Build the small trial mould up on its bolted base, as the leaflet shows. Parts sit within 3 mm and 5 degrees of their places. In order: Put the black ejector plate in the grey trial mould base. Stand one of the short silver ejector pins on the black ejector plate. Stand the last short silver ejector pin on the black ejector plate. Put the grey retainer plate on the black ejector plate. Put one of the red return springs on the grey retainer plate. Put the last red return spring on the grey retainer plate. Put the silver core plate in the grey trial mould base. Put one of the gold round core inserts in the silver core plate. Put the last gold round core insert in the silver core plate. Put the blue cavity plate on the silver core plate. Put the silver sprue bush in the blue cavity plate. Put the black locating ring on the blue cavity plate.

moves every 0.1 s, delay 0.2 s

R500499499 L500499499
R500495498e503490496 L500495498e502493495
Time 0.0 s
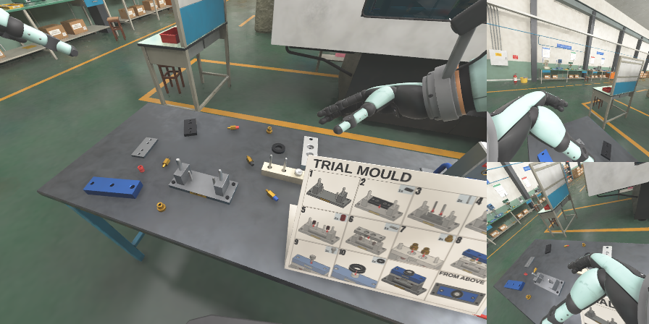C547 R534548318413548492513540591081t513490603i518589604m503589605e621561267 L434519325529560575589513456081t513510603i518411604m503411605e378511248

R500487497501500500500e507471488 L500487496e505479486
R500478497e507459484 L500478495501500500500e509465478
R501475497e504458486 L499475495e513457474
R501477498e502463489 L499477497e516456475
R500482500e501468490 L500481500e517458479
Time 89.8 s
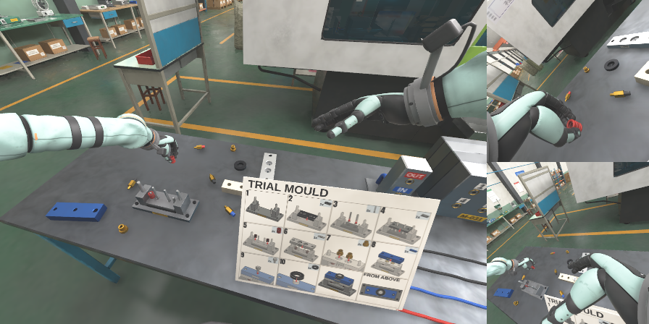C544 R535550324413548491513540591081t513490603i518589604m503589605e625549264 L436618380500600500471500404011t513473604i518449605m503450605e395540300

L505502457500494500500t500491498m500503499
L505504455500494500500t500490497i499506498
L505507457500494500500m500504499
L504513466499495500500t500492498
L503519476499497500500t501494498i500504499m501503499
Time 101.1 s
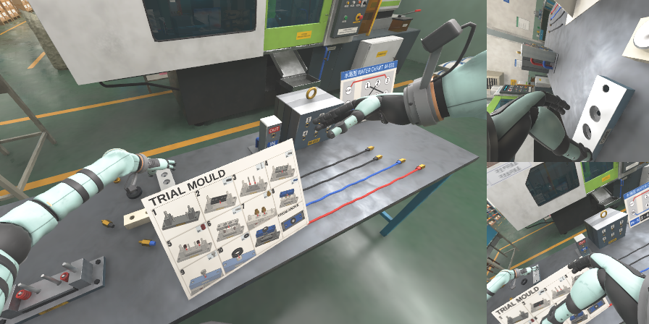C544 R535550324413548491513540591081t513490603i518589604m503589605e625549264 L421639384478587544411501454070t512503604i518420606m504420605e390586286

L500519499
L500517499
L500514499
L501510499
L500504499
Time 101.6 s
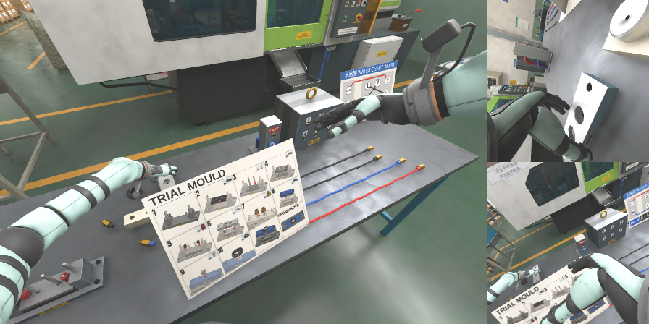C544 R535550324413548491513540591081t513490603i518589604m503589605e625549264 L421649384478587544411501454070t512503604i518420606m504420605e394591287

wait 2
Lt500497500i500501499m500503500
L501499499t500495500i500503499m500505500
Lt500495500i500504500m500505500
L500499499t500495500i500506500m500505500
Lt500495500i500507500m500505500
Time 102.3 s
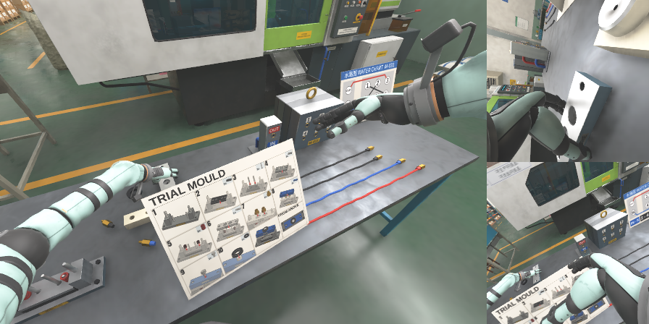C544 R535550324413548491513540591081t513490603i518589604m503589605e625549264 L421650384478587544411501454064t513499604i518422605m504423605e395591287

Lt500495500m500505500
Lt500495500i500506500m500505500
Lt500501500i500506500m500502500
Lt500501500m499500500
Lt500492500i500505500m500503500
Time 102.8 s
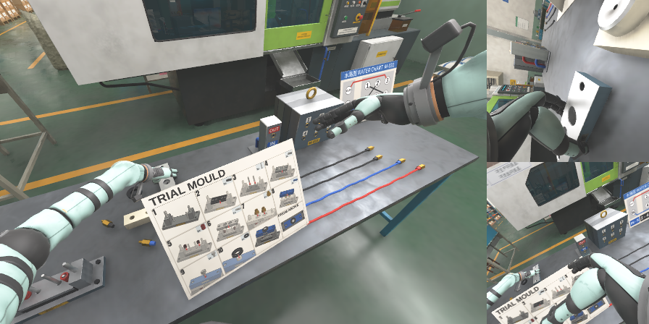C544 R535550324413548491513540591081t513490603i518589604m503589605e625549264 L421650384478587544411501454054t512496604i518429605m503429605e395591287

Lt502473497i500515499m500508499
Lt503459489i500525495m500514497
Lt504456487i500528494m500515497
Lt504456486i499530493m500517496
L501497499
L502488499500499500500
L504476499501498500500m501517496
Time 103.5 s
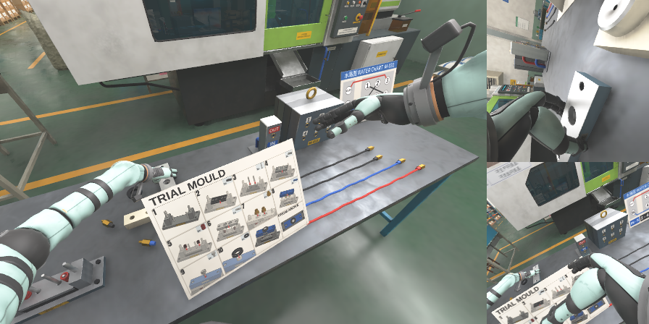C544 R535550324413548491513540591081t513490603i518589604m503589605e625549264 L421650384478587544411501454049t512492605i517430605m503430605e395591287

L512462498501496500500
L522452497500494500500
L529449498500492500500
L531451499500490500500
L531451499500490500500t501456485
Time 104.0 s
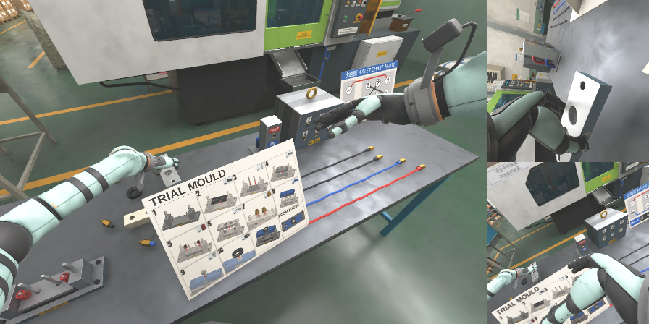C544 R535550324413548491513540591081t513490603i518589604m503589605e625549264 L429631383473587542416501446049t514492605i516430605m503430605e391583288

L530453499501491500500
L525461498501494500500
L519471498500497500500
L511483498500498500500
hold
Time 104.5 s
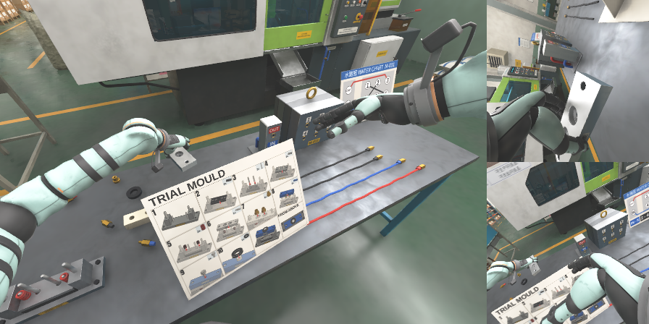C544 R535550324413548491513540591081t513490603i518589604m503589605e625549264 L443611383467586538424501434049t513492605i516430605m503430605e394578294

hold
L500497499
hold
B500499504
Lt500456485i501529493 B500497513
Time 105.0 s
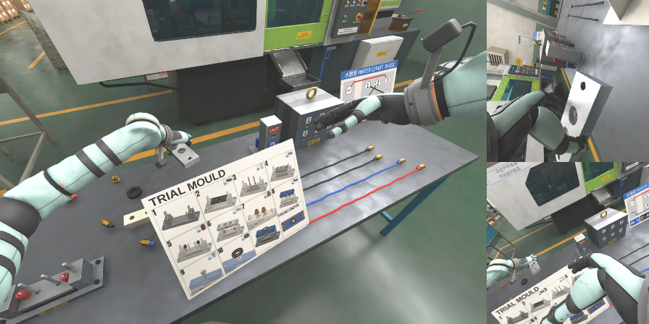C544 R535550324413548491513540591081t513490603i518589604m503589605e625549264 L444610383467586538425501434049t513492605i516430605m503430605e395577295

B500494522
B500492531
L501497498 B501490540
B501488548
Lt506457486 B501487555
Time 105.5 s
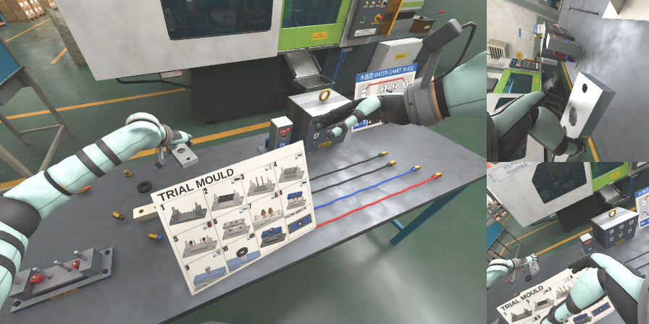C544 R535550324413548491513540591081t513490603i518589604m503589605e625549264 L444610383467586538425501434049t509492605i519431605m504429605e395577295

B501485561
B501483567
Lt507457486 B501482572
B501482576
B502481578
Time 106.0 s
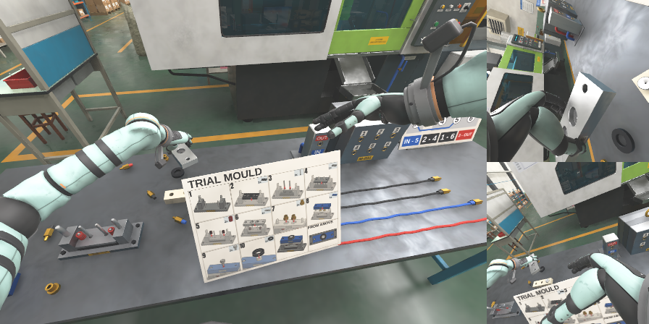C544 R535550324413548491513540591081t513490603i518589604m503589605e625549264 L444610383467586538425501434049t510492605i519431605m505429605e395577295

B502480579
B502480580
Lt506456485 B502480579
B501481578
B501482575
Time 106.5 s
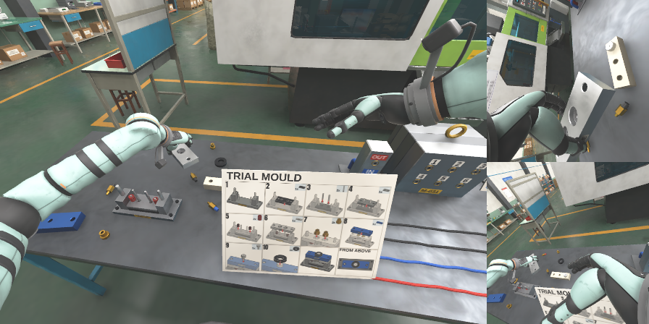C544 R535550324413548491513540591081t513490603i518589604m503589605e625549264 L444610383467586538425501434049t512492605i519431605m504430605e394577295

B502483570
B501484565
B501485560
B501487553
B501489545
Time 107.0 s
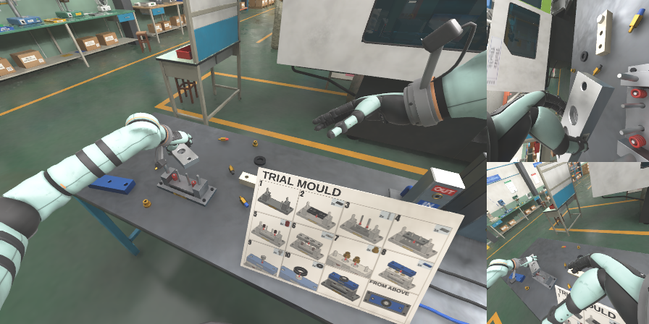C544 R535550324413548491513540591081t513490603i518589604m503589605e625549264 L444610383467586538425501434049t514492605i519430605m504430605e394577295

B500491537
B500493529
B500495520
B500497510
hold
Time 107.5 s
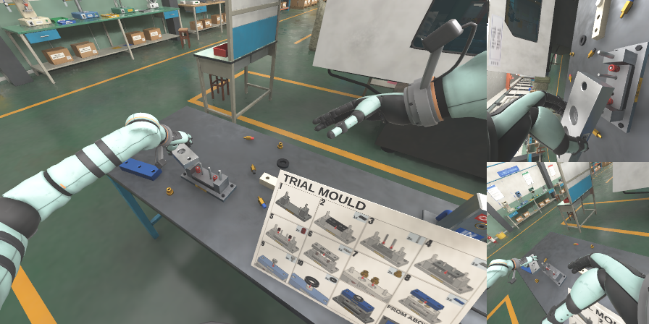C544 R535550324413548491513540591081t513490603i518589604m503589605e625549264 L444610383467586538425501434049t514492605i519430605m504430605e394577295

hold
hold
hold
L515501498500496500500
L532505497500492500500
L543509497500488500500
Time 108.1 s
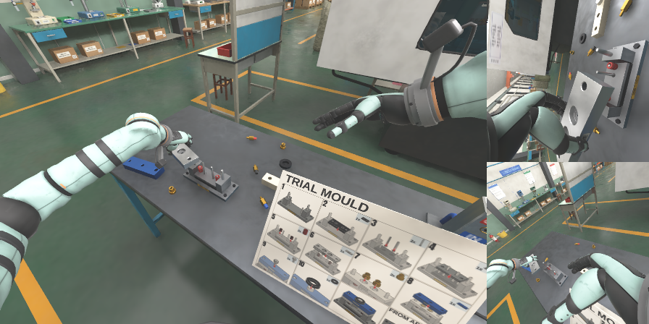C544 R535550324413548491513540591081t513490603i518589604m503589605e625549264 L446611383466587537427501432049t514492605i519431605m504430605e396578296

L547512497500486500500
L537514498501489500500
L524514498501493500500
L511509497
hold
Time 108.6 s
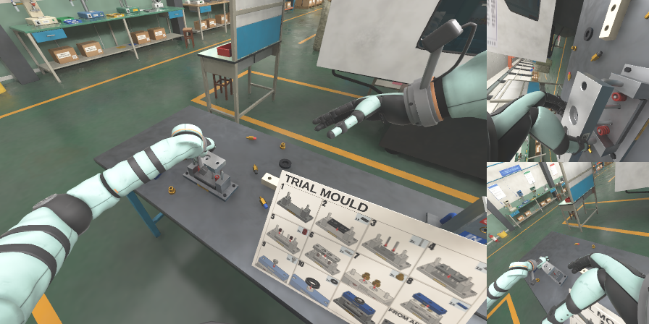C544 R535550324413548491513540591081t513490603i518589604m503589605e624549264 L465619382459587529442500419049t514492605i519430605m504430605e413586302

L499498498
hold
hold
hold
hold
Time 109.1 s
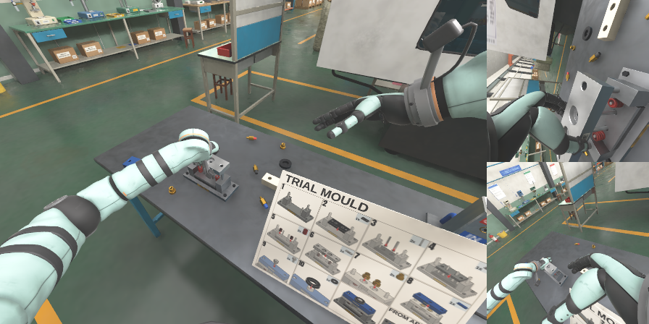C544 R535550324413548491513540591081t513490603i518589604m503589605e625549264 L466620382459587529442501418049t514492605i519430605m504430605e414587302

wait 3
L499497498
L498497498
hold
hold
L500497498
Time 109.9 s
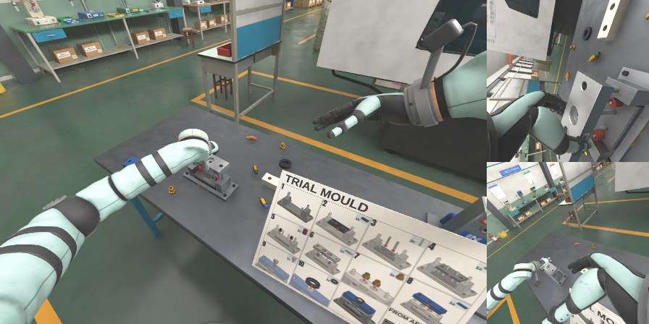C544 R535550324413548491513540591081t513490603i518589604m503589605e625549264 L466620382459587529442501418049t514492605i519430605m504430605e413587302

hold
L500497499500500499500
L500497500499500498500
L500498500498500499500
L500502499
L500506498
L500507498
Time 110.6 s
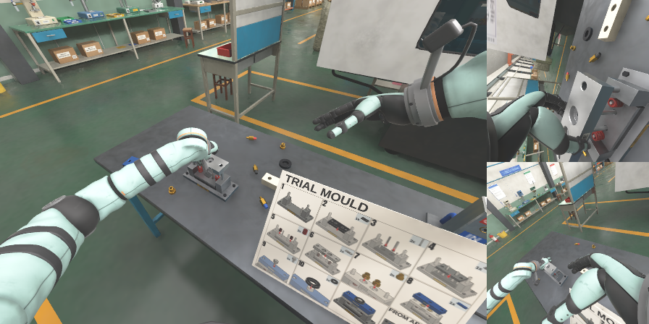C544 R535550324413548491513540591081t513490603i518589604m503589605e625549264 L466621382461588528442500418049t514492605i519430605m504430605e414587302

L500506499
L499507499
L499509498t502456485
L500514498
L500516498
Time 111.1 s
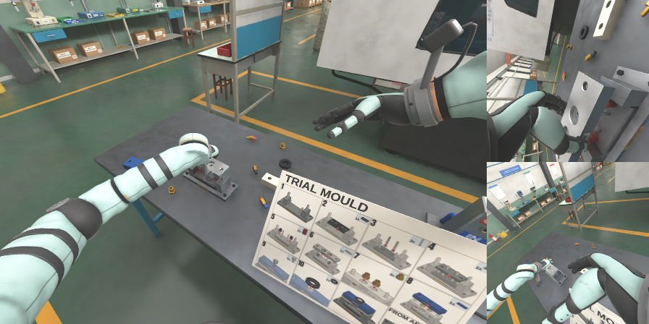C544 R535550324413548491513540591081t513490603i518589604m503589605e625549264 L466626382461588528442500418049t514492605i519430605m504430605e414589301

L499512498
L499506498
hold
hold
L499498499
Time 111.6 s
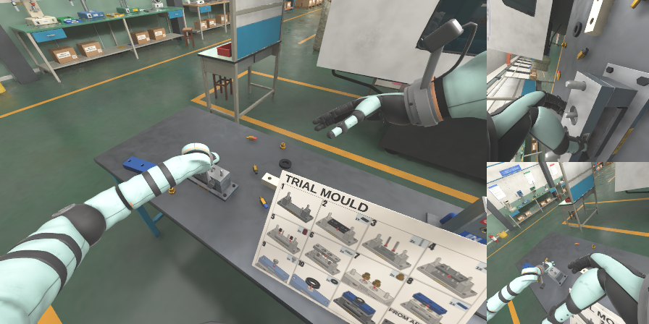C544 R535550324413548491513540591081t513490603i518589604m503589605e625549264 L466633382461588528442500418049t514492605i519430605m504430605e415592300

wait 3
Lt501474495i498517497m500509498
Lt500498500i500502500m500501500
Lt500501500i500499500m500499500
Lt500501500i501499500m500499500
Lt500501500i500498500m500498500
Lt500502500i500498500m500498500
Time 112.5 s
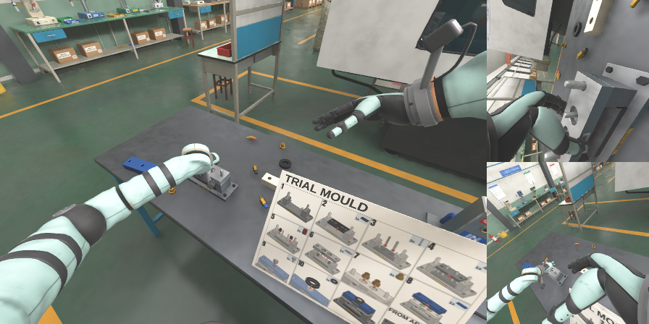C544 R535550324413548491513540591081t513490603i518589604m503589605e625549264 L466633382461588528442500418054t514495605i519428605m504428605e415592300

Lt500508499i499493500m500492500
Lt499510499i499488500m500488500
Lt499507500i499491500m499491500
Lt499502500i499497500m499497500
Li500502500m500501500
Li499501500m500506499
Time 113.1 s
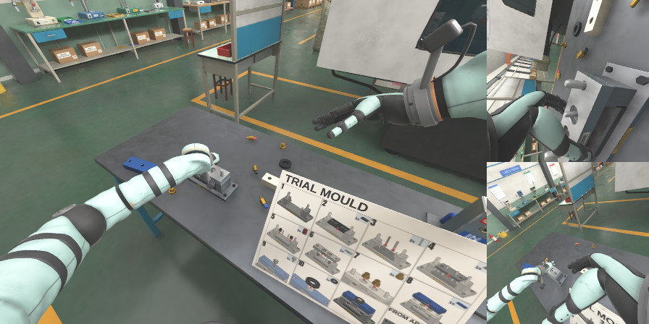C544 R535550324413548491513540591081t513490603i518589604m503589605e625549264 L466633382461588528442500418075t513504604i518416605m504416606e416592300

Lt500503500i498497500m500522494
Lt500506500i496494499m501540477
Lt500507499i496495498m501538464
L499498498500500500500m503532465
Lm506526467
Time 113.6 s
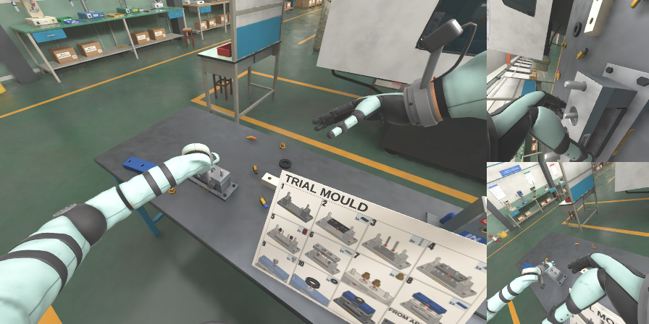C544 R535550324413548491513540591081t513490603i518589604m503589605e624549263 L466634382461588528442500419072t513508604i515413605m500436597e416591300

Li499497499m502524470
Lm502522469
L493492489501499499500m503522468
L492479489499495495500m502523465
L492468495496489491500m500503493
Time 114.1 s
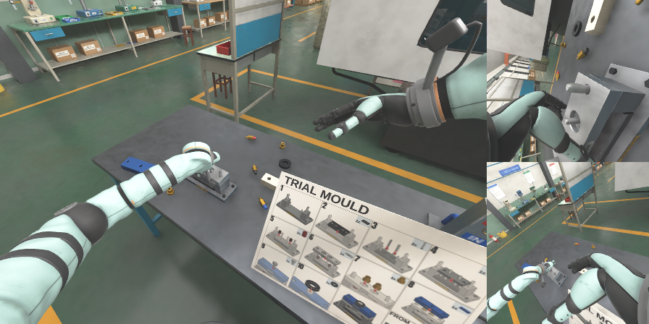C544 R535550323413548491513540591081t513490603i518589604m503589605e624548262 L465633381461588526442499418063t512511603i513411604m505460566e414591298

L487470498493484487500m500501503
L479475496492480483500m500500505
L473485491493478481500m500500504
L469494487494477480500
L468500485496477480500
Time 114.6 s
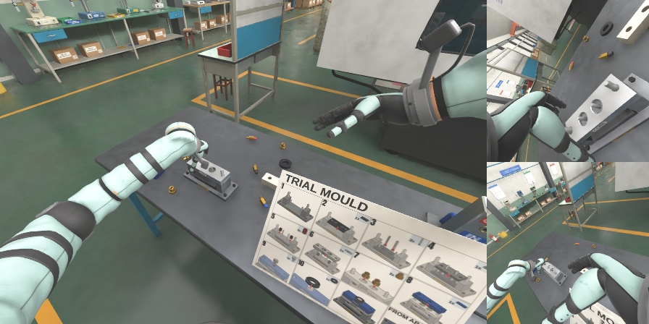C544 R535550324413548491513540591081t513490603i518589604m503589605e624549264 L457620378481598507470501405061t513511603i513411604m505463561e409589298

L470504485498478480500
L472509487499478479500
L474511488501478479500
L474512487503478480500
L474513486505478481500
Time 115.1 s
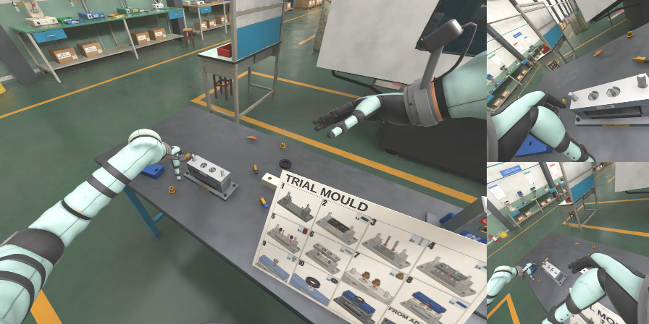C544 R535550324413548492513540591081t513490603i518589604m503589605e625549265 L443624372520598503513500401061t513511603i513411604m505463562e397596285

L474514485507478481500
L473516484508478481500
L472519484510478482500
L473522484511479484500
L478524486510482488500
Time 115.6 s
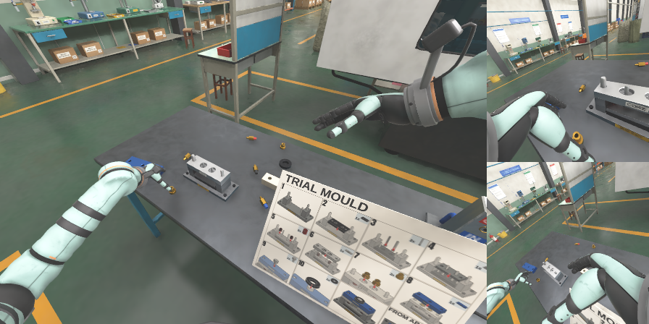C544 R535550324413548491513540591081t513490603i518589604m503589605e625549265 L429632365548583530553500415061t513511603i513411604m505463562e392608263

L485523490508487491500
L493514495505493495500
L499504498
L501500499
hold
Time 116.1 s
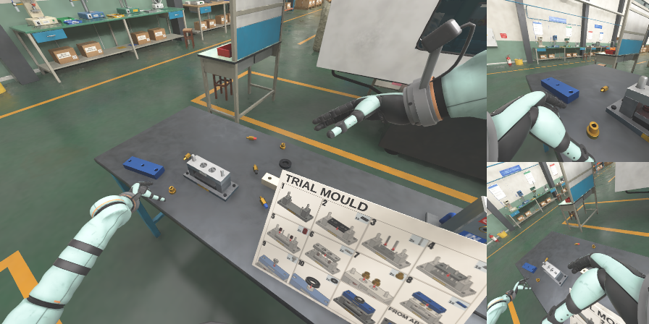C544 R535550325413548491513540591081t513490603i518589604m503589605e625549265 L421641361552570549569500428061t513511603i513411604m505463562e398616251

hold
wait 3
L501499500
hold
hold
hold
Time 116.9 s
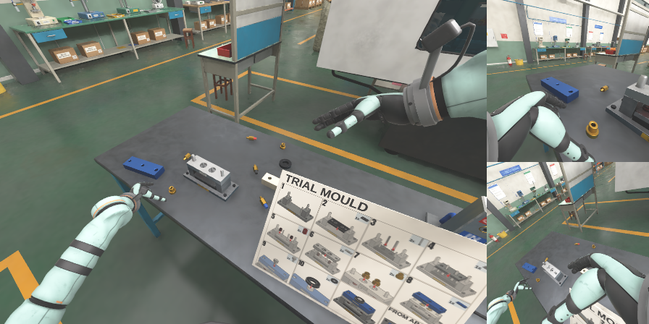C544 R535550324413548491513540591081t513490603i518589604m503589605e625549265 L422641362551571549569500428061t513511603i513411604m505463562e398616251

L505503505t500495501i500505501
L510509512t500489501i500511501
L513511515t500488501i500511501e512504516
L513510513t500487500i500513500e512503515
L512508511t500488500i500513500e512503512
L510505508t500488500i500513500e510502510
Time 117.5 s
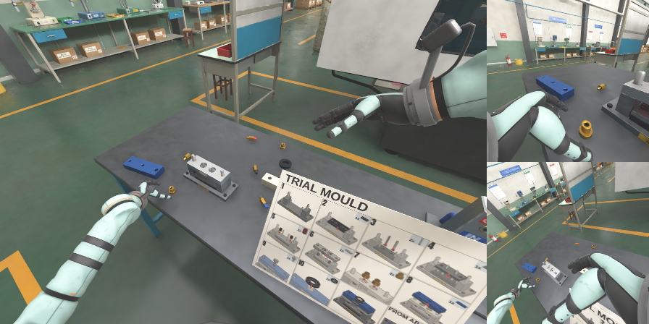C544 R535550324413548492513540591081t513490603i518589604m503589605e625549265 L426645367551571549569500427044t513500605i513422605m505463562e403618257

L505502503t500495500i500504500
Lt501482498i501516498m500500498
Lt500498500i500503500m500501500
Lt500498500
Lm500500501
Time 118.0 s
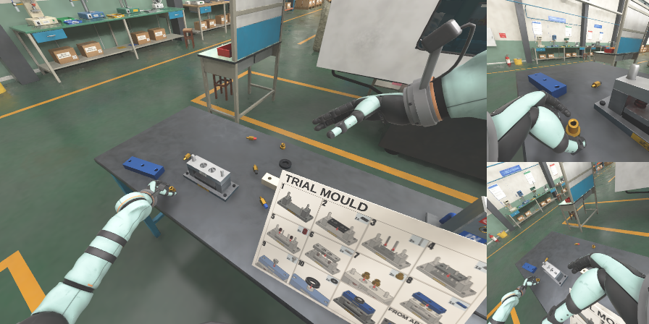C544 R535550324413548492513540591081t513490603i518589604m503589605e625549265 L429648370551571549569500427018t513482604i513440605m505463561e406618259

hold
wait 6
L499499499t500495500i500504500
L499500499
Lt500495500i500504500
Lt500496500i500504500
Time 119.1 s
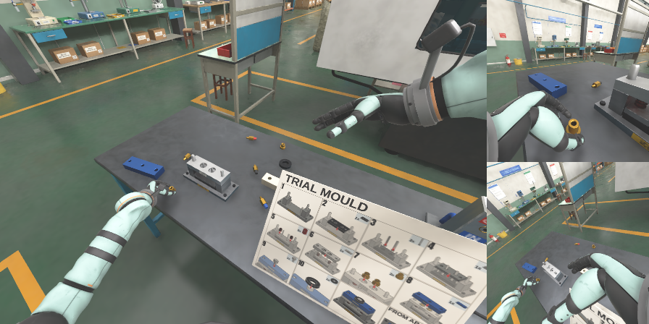C544 R535550324413548491513540591081t513490603i518589604m503589605e625549265 L429648370551571549569500428018t513482604i513439605m505464562e405618259

Lt500496500i500504500
Lt500496500i500504500
Lt500496500i500505500
Lt500496500i500505500
Lt500496500i500505500
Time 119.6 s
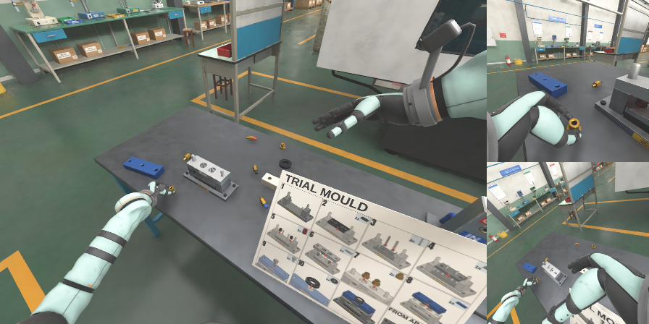C544 R535550324413548491513540591081t513490603i518589604m503589605e625549265 L429648370551571549569500428009t513476605i513445605m505463562e405618259

Lt500499500i500501500
L500497499t500494498i501506498m500500499
L500490499t501489496i502511496m500500497
L502482499500499500500t501486495i502513495
L509474503500498500500t501487496m500500497
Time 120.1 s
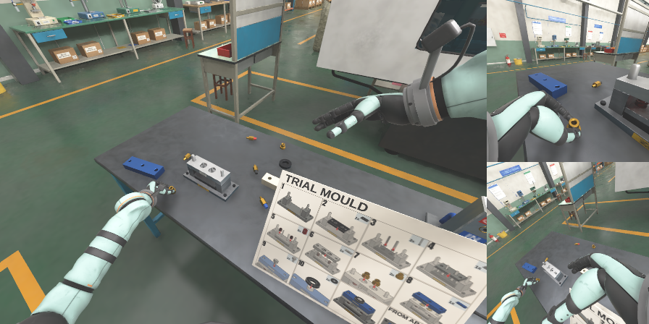C544 R535550324413548491513540591081t513490603i518589604m503589605e625549265 L429647370551571549569500428005t513473604i513448605m505463561e405618259

L518467507500496500500t501487496i501513496m500500497
L526465511500495500500i502513496
L531466514500494500500m500500497
L534469515500493500500e533500528
L536471516500493500500e535497529
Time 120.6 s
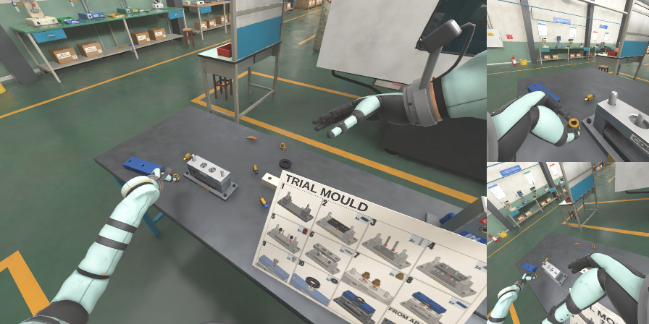C544 R535550324413548491513540591081t513490603i518589604m503589605e625549265 L440631375548571552574499433004t512473604i513449605m505463557e415620267

L537473516501493500500t502487496m500500498e537495529
L536477515501494501500
L527490512500496501500
L517503507500498500500m500499498
L507505502
